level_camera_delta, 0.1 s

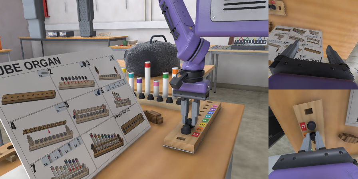R 160 275 640, 0 100 1, -87 0 50, 19. L -121 3 409, 0 100 0, -55 0 -83, 94. Base. Camera 330, -1 27 96, 100 2 0

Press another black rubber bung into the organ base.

R499503501500500500481 L500500500
